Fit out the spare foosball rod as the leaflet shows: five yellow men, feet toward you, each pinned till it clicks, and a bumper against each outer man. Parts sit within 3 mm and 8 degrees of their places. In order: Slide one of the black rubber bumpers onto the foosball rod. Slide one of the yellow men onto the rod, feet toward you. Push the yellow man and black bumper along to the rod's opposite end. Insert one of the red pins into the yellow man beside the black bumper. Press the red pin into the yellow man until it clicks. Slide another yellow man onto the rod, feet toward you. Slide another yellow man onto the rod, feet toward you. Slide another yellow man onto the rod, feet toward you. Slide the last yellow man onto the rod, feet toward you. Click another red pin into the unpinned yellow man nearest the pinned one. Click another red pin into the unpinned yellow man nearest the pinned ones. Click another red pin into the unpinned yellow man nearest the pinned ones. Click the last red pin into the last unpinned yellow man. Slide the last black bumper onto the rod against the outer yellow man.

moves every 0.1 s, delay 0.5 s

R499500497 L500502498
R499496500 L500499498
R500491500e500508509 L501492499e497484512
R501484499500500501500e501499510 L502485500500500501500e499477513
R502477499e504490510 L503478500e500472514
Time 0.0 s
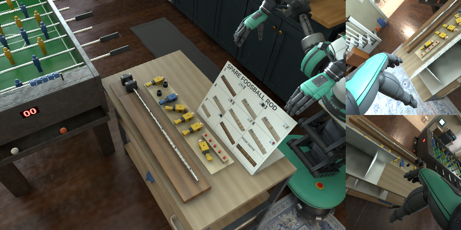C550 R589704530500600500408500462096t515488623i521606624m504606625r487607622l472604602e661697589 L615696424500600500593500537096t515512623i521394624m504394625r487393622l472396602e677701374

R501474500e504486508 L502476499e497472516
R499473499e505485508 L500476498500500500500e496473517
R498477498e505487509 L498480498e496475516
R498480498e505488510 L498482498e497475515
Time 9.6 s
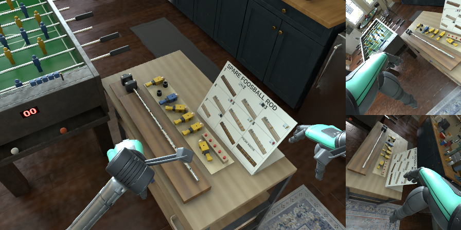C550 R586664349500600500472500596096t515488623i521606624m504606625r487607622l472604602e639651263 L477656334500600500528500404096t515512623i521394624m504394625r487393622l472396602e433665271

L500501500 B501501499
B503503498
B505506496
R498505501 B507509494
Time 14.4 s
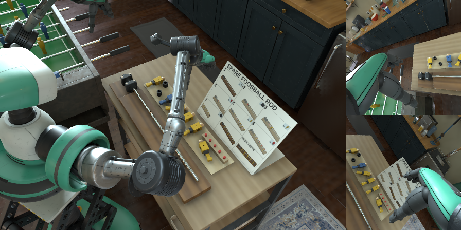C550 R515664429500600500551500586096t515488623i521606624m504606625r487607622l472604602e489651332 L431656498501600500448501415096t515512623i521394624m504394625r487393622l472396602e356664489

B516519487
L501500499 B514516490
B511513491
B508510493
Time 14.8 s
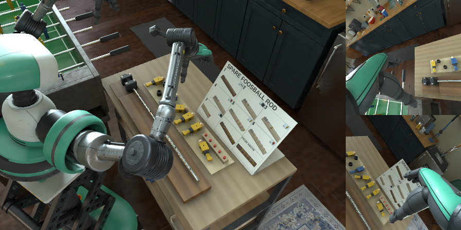C550 R514665437500600500557500582096t515488623i521606624m504606625r487607622l472604602e482651341 L434657512500600500443500418096t515512623i521394624m504394625r487393622l472396602e358664505

B506507495
B504504497
hold
hold
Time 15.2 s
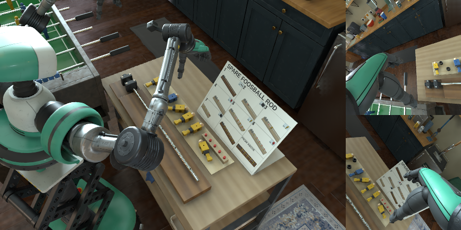C550 R513665442500600500559500581096t515488623i521606624m504606625r487607622l472604602e477651347 L435657518500600500441500419096t515512623i521394624m504394625r487393622l472396602e359664515

hold
hold
hold
hold
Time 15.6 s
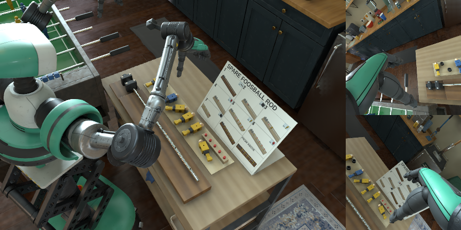C550 R513665442500600500560500580096t515488623i521606624m504606625r487607622l472604602e476651348 L436657520500600500440500420096t515512623i521394624m504394625r487393622l472396602e359664517

hold
hold
hold
Ri499500500m500490500r500497501
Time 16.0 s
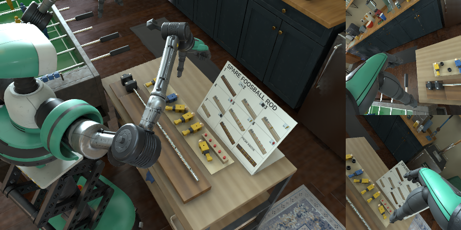C550 R513665442500600500560500580096t515488623i521606624m504606625r487607622l472604602e476651348 L436657520500600500440500420096t515512623i521394624m504394625r487393622l472396602e359664517

Ri497500500m500466493r500476499l501488505
Ri495500500m501446471r501442481l504457504
Ri495500500m502452457r502441455l507438480
Rm502475463r503464450l505451456
Rm501493481r501490469l502480458
Rm500498493r501499490l501498479
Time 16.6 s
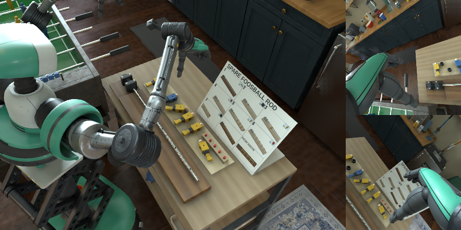C550 R513665442500600500560500580096t515488623i520606624m504599625r488604622l472604602e476651348 L436657520500600500440500420096t515512623i521394624m504394625r487393622l472396602e359664517

Rm500499495r500500498
Rr500501495l501501496
Rm500500497r500500498l500500498
Rr500500498l500500498
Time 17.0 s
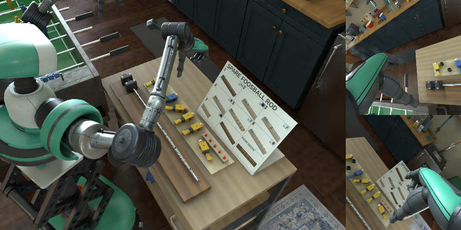C550 R513665442500600500560500580072t515488623i515605624m506544581r490540575l478538574e476651348 L436657520500600500440500420096t515512623i521394624m504394625r487393622l472396602e359664517

Rr500500499l500500499
hold
hold
hold
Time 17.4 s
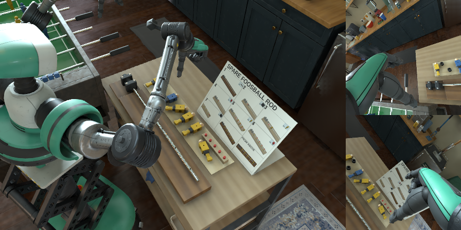C550 R513665442500600500560500580072t515488623i515605624m506543574r490540567l479538560e476651348 L436657520500600500440500420096t515512623i521394624m504394625r487393622l472396602e359664517

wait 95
R499504501500499499500
R496514504500496496500
R492526508500491493500
R485535513500486490500
R478537517501483489500
R473532517502484489500
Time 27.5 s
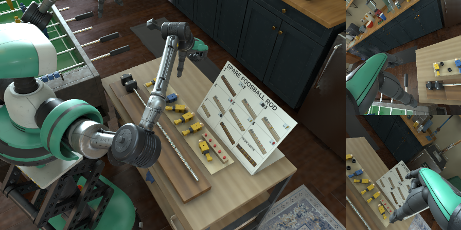C550 R513666442500600500559500581072t515488623i515605624m506543574r490540567l479539560e476651348 L436657520500600500440500420096t515512623i521394624m504394625r487393622l472396602e359664517

R476523514503487492500
R485512508502492495500
hold
hold
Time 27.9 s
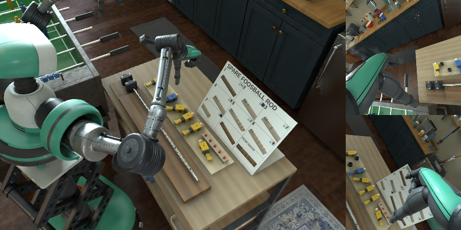C550 R507679448514599502543493590072t515488623i515605624m506543574r490540567l479539560e480661346 L436657520500600500440500420096t515512623i521394624m504394625r487393622l472396602e359664517

hold
hold
hold
hold
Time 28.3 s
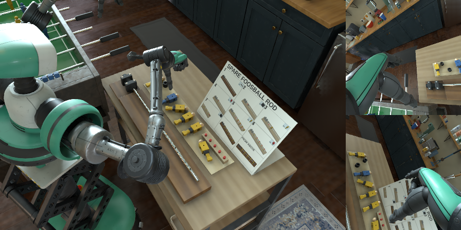C550 R501686452522597506530487595072t515488623i515605624m506543574r490540567l479539560e481667345 L436657520500600500440500420096t515512623i521394624m504394625r487393622l472396602e359664517

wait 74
R501500500
R504503499501501501500
R510506498501502501500e501507498
R515510498501503501500e502510498
R520515498501504501500e504516499
R523521498502505502500e505522500
R525527499502506502500e506525503
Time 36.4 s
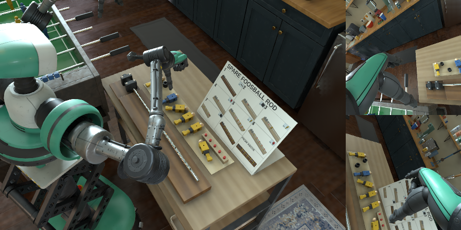C550 R501686452521598507531487594072t515488623i515605624m506543574r490540567l479539560e482668345 L436657520500600500440500420096t515512623i521394624m504394625r487393622l472396602e359664517

R525533502501506502500e508529504
R523539505500505502500e508532509 Le500500501
R519545510499503502500e509535514
R514550517498502501500e509536518
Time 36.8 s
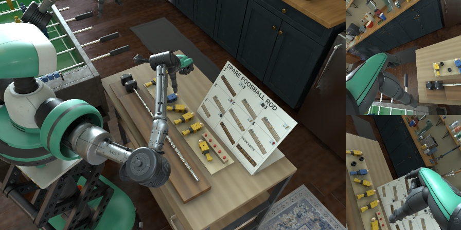C550 R508691451520598507535486592072t515488623i515605624m506543574r490540567l479539560e483674344 L436657520500600500440500420096t515512623i521394624m504394625r487393622l472396602e359665517

R507550524498500499500e508534522
R498554530496498498500e508534527
R490552537495495497500e508531533
R482549542495493495500e506528537
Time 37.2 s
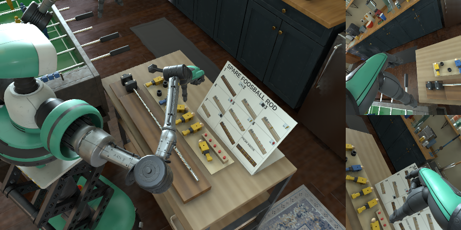C550 R519707452516598507543487589072t515488623i515605624m506543574r490540567l479539560e487689348 L436657520500600500440500420096t515512623i521394624m504394625r487393622l472396602e359665517

R475545545495491493500e504524539
R469540547495489490500e503519542
R465534548496487488500e502514543
R462528546496486487500e501510543
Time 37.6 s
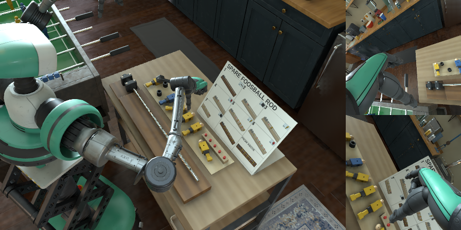C550 R520729463516599503542491590072t515488623i515605624m506543574r490540567l479539560e490703360 L436657519500600500440500420096t515512623i521394624m504394625r487393622l472396602e359664517

R461522543496486485500e499506542
R462517540497486484500e497502540
R464511536499486484500e496499537
R467508530499487485500e496497532
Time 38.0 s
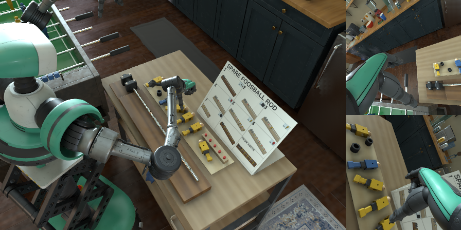C550 R510748482527596497527495596072t515488623i515605624m506543574r490540567l479539560e492712378 L436657520500600500440500420096t515512623i521394624m504394625r487393622l472396602e359664517

R471506525499488486500e495496528
R476504521500489488500e495495523
R481503516500491490500e496496519
R485501511500493492500e497497514
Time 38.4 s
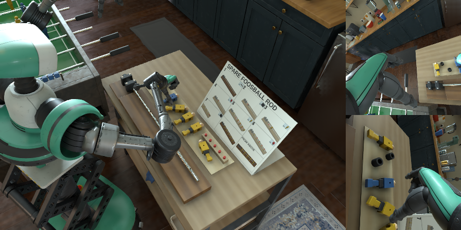C550 R494757501548588500506497600072t515488623i515605624m506543574r490540567l479539560e491713396 L436657520500600500440500420096t515512623i521394624m504394625r487393622l472396602e359664517

R491500507500496494500e498498509
R496500504500498497500e499498504
hold
hold
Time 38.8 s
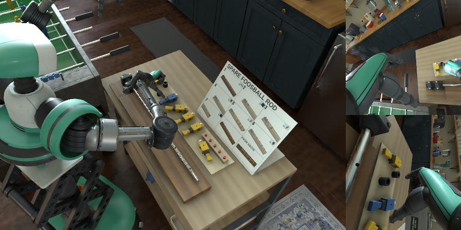C550 R483759512564577508488499599072t515488623i515605624m506543574r490540567l479539560e489711407 L436657520500600500440500420096t515512623i521394624m504394625r487393622l472396602e359664517

hold
hold
hold
hold
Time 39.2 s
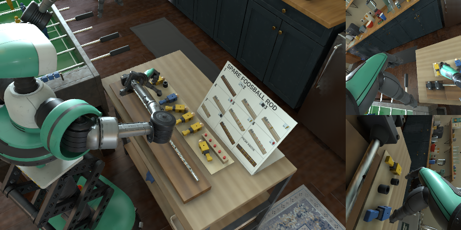C550 R480760515569572512483500599072t515488623i515605624m506543574r490540567l479539560e488710410 L436657520500600500440500420096t515512623i521394624m504394625r487393622l472396602e359664517

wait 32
Ri500498501
Rt500506502i500488502
Rt500511501i500483501
R500500500t500511501i500487500
Rt500511500i500490500
Rt500511500i500489500
Rt500512500i500487500
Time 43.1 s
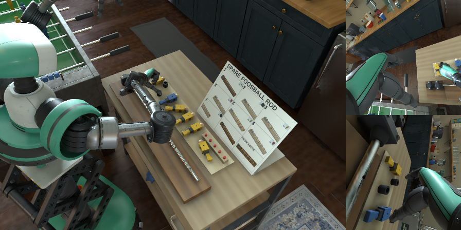C550 R480760514568572512483500599069t515489623i515601625m506543574r490540567l479539560e488711409 L436657520500600500440500420096t515512623i521394624m504394625r487393622l472396602e359664517

Rt500511500i500494500
Rt500510500i500495500
Rt500499500i500499500
Rt500506499i501489498m500500499r500501498l500500499
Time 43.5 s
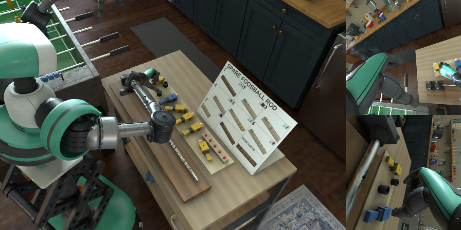C550 R480760515569572512483500599044t515504625i515583625m506543574r490540567l479539560e488711409 L436657520500600500440500420096t515512623i521394624m504394625r487393622l472396602e359664517

Rt500501500i500498500m500500501r500501500l501500500
Rt500505500m500500501l501500500
Rt500506499i500497500m500501500r500499500
Rt501517497i502484497m500500497r500500497l500500498
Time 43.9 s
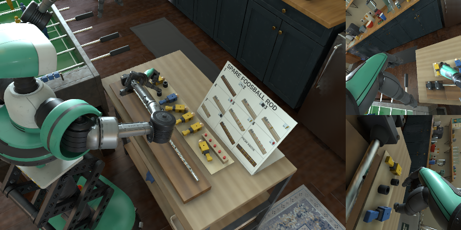C550 R480760515568572512483500599030t515514625i515575625m506543574r490540566l479539560e488711409 L436657520500600500440500420096t515512623i521394624m504394625r487393622l472396602e359664517

Rt500503500i500498500m500501500r500500499l499500500
Rt499496501i499507501m500500501r500500501l500500501
R500506500
R499515499
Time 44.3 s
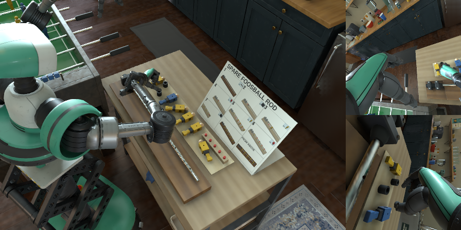C550 R480760515568572512483500599023t515519624i515572625m506543574r490540566l479539559e488711409 L436657520500600500440500420096t515512623i521394624m504394625r487393622l472396602e359664517

R498522499
R498525500501500501500
R499522500
R499517499
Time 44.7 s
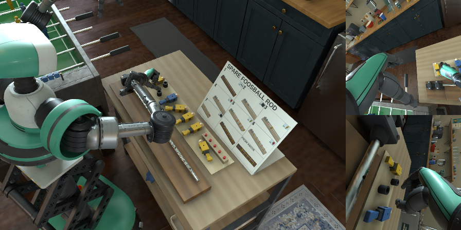C550 R480761515569572512483500599021t515522624i515572625m506544574r490540566l479539560e488711410 L436657520500600500440500420096t515512623i521394624m504394625r487393622l472396602e359664517

R500510499
hold
hold
Rt501501500
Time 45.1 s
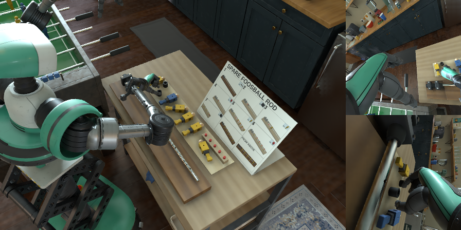C550 R480771514568572512483499599023t515520624i515573625m506544574r490540566l479539560e486716409 L436657520500600500440500420096t515512623i521394624m504394625r487393622l472396602e359664517

Rt501506500i500495500
Rt500505500
Rt500505500i500495500
Rt500504500i500495500
Rt500504500i500495500
Rt500504500i500495500
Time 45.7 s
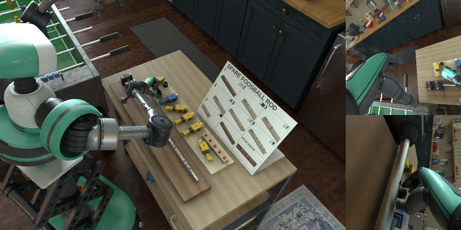C550 R480773514568572512483499599022t515521624i515573625m506544574r490540566l479539560e485717409 L436657520500600500440500420096t515512623i521394624m504394625r487393622l472396602e359664517

Rt500501500i500498500
Rt501509497i501491497m500500499r500500498l500500499
Rt501517495i502483494m500500497r500500497l500500497
Rt502521493i503479492r500500497l501500497
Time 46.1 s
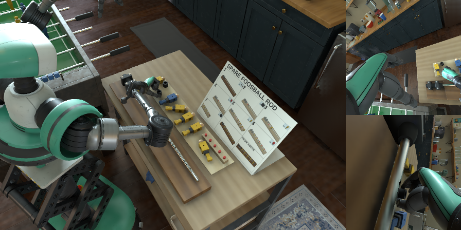C550 R480773514568572512483499599012t515528624i516566626m506544574r490540566l479539560e485717409 L436657520500600500440500420096t515512623i521394624m504394625r487393622l472396602e359664517

Ri503480493m500500497r500500497
Rt502521493m500500497r500500497l501501497
Rm500500497r500500497
Rm500500497r500500497l500500498
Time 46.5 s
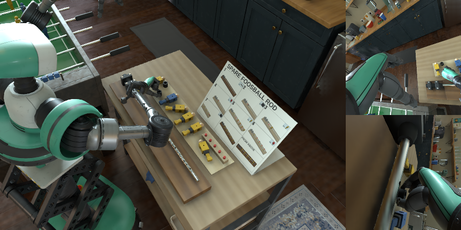C550 R480773514568572512483499599010t515529624i516564625m506544573r490540565l479539559e485717409 L436657520500600500440500420096t515512623i521394624m504394625r487393622l472396602e359664517

Rm500500497r500500497l500500498
R500494500
R500484500m500500497r500501498l500501498
R501472497e508486498
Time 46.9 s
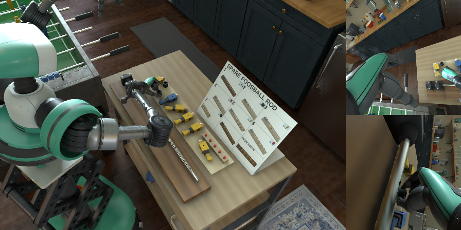C550 R480773514568572512483499599009t515529624i515564625m506544569r490540561l479539555e485717409 L436657520500600500440500420096t515512623i521394624m504394625r487393622l472396602e359664517

R502463493499501501500e510481494
R508465481499505506500t501520493m500501498r499501499l500501499e512482483
R514473465499509512500
R520486451498513516500
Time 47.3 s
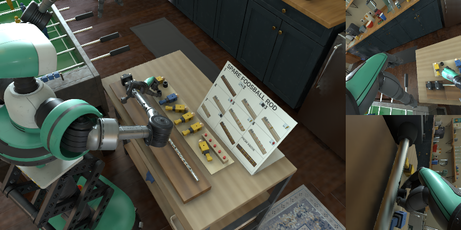C550 R480772514568572512483499599009t516530624i515564625m506544566r491540558l479540553e486716409 L436657520500600500440500420096t515512623i521394624m504394625r487393622l472396602e359664517

R524494445499515519500i504479493r500502499
R525499442500516520500
R525499441501516521500
R525499439502516521500
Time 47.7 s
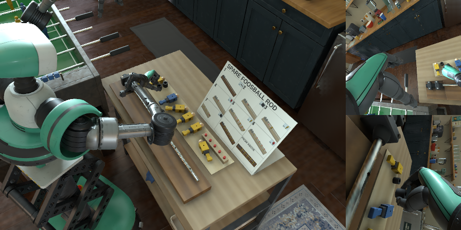C550 R482758508564576509488499599010t515530624i515564625m506545563r490541557l478541551e491708401 L436657520500600500440500420096t515512623i521394624m504394625r487393622l472396602e359664517

R525499437503516520500
R524500438504516520500
R523501440505516520500
R523500441507516519500t504520494
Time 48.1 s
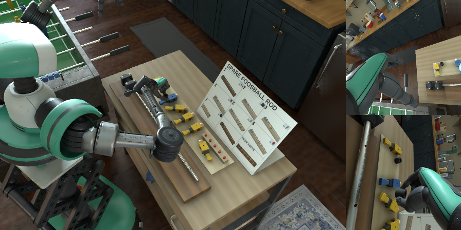C550 R492756481538593497512499599010t514530624i517564626m506545563r490543556l478541551e494703377 L436657520500600500440500420096t515512623i521394624m504394625r487393622l472396602e359664517

R525498441508515519500e469469453
R525499439509515519500
R523501437510516518500
R522501435511516517500
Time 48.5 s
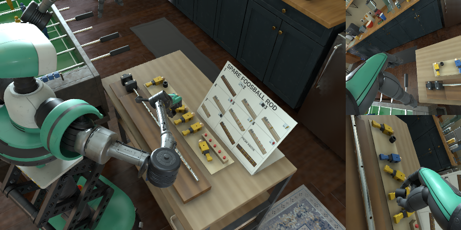C550 R500756458512599497532499595010t514530624i517564626m506545563r490543556l478541551e488691350 L436657520500600500440500420096t515512623i521394624m504394625r487393622l472396602e359664517

R522500434512516516500e464496472
R523499435513516515500e465512474
R523501437514515515500
R523502438515515514500
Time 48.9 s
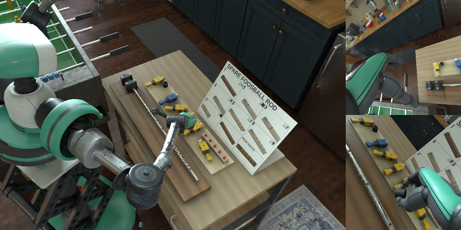C550 R509755433485598510553499585010t515530624i517564626m506545563r490543556l478541551e473678332 L436657520500600500440500420096t515512623i521394624m504394625r487393622l472396602e359664517

R521502440515515513500e475532487
R517508448514513510500e481539492
R512518461511510508500e488542498
R507521477507506505500e495532502 Le500499500
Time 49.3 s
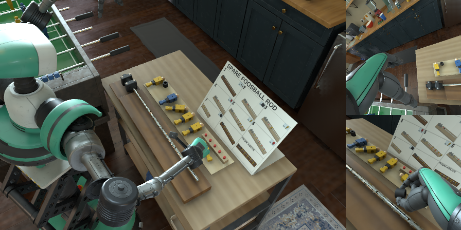C550 R518755406469589533572499570010t515530624i517564626m506545563r490543556l478541551e458680321 L436657520500600500440500420096t515512623i521394624m504394625r487393622l472396602e359664517

R503520492503503502500t504520493e497521503
R500512500e500510502
R499505501e501504501
Re500500500
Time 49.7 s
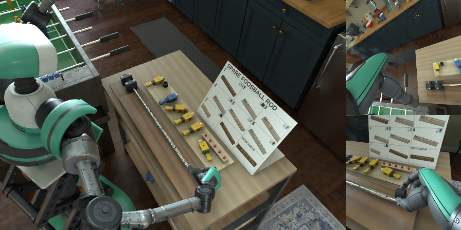C550 R526757383464573558585499553010t515530624i517564626m506545563r490543556l478541551e450696317 L436656519500600500440500420096t515512623i521394624m504394625r487393622l472396602e359664517

hold
hold
hold
R500500501
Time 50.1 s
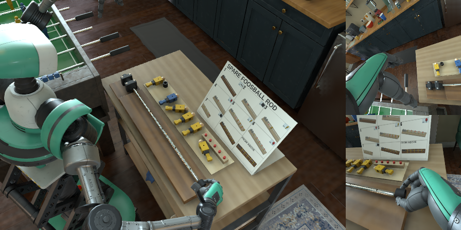C550 R528764379464569563587500550010t517530624i517564626m506545563r490543556l478541551e449702318 L436657520500600500440500420096t515512623i521394624m504394625r487393622l472396602e359664517

R499502501500501500500
R498504501
R498506501
R500500500
Rt495514495i501487494
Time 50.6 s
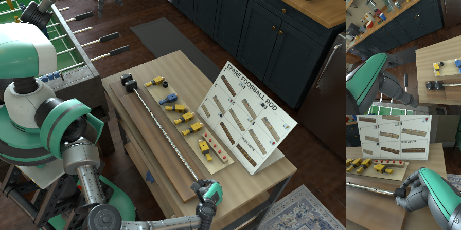C550 R527764379464569563587500550010t517530624i517564626m506545563r490543556l478541551e449702318 L436657520500600500440500420096t515512623i521394624m504394625r487393622l472396602e359664517

hold
hold
hold
hold
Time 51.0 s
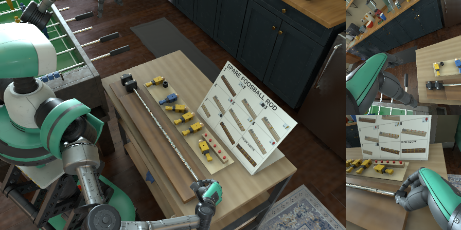C550 R527764380465569564587499549001t523535622i518557624m506545563r490543556l478541551e449702318 L435657520501600500440500420096t515512623i521394624m504394625r487393622l472396602e359664517

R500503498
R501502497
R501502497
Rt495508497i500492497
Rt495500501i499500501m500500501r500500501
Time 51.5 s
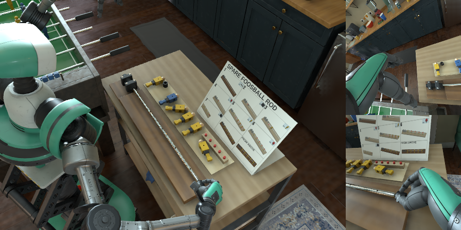C550 R527764380465569563587499549000t522536622i517556623m506545563r490543556l478541551e449702318 L435657520501600500440500420096t515512623i521394624m504394625r487393622l472396602e359664517

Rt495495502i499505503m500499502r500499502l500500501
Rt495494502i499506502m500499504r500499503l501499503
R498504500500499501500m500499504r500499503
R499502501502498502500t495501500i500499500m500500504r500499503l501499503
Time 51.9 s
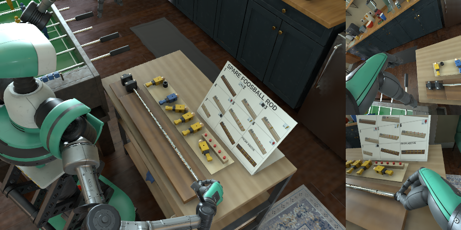C550 R528763379465569563587499549000t521541621i517552621m506545563r490543556l478541551e449702318 L435657520501600500440500420096t515512623i521394624m504394625r487393622l472396602e359664517

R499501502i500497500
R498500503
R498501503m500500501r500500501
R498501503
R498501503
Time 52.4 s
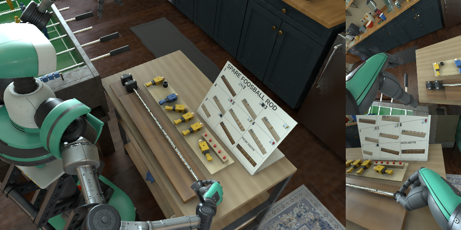C550 R527763379464568563587500550001t519535623i516557623m506544567r490542559l479540554e450702318 L436657520500600500440500420096t515512623i521394624m504394625r487393622l472396602e359664517

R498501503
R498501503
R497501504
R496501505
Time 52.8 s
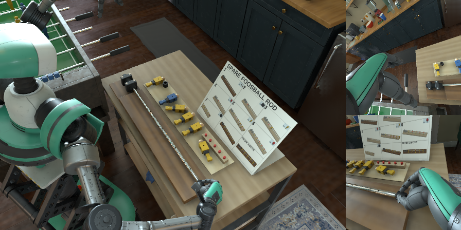C550 R527763380463567564586500550000t517536623i516557624m506544569r490541561l479540555e450702318 L436657520500600500440500420096t515512623i521394624m504394625r487393622l472396602e359664517

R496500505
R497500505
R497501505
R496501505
